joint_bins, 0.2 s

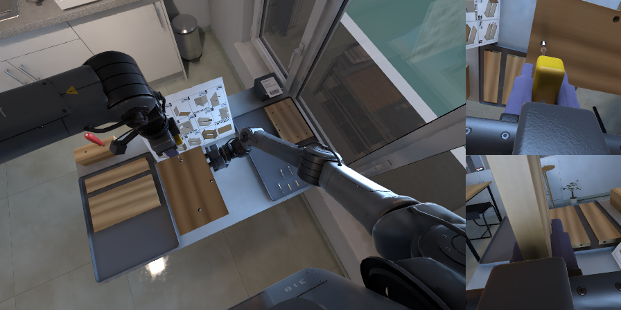R joints 37 13 -63 39 -51 55 -1, 466 38 207, 0 100 2, 100 0 0, 20. L joints 111 15 -115 100 -69 18 86, 467 57 431, -1 1 -100, -100 -5 1, 26. Torso joints 654. Base. Camera 209 -21 960, 30 -13 -94, -40 -92 0

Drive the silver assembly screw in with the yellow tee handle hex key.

128 128 128 129 128 128 128 1 126 128 127 127 129 127 128 0 128 128 128 128
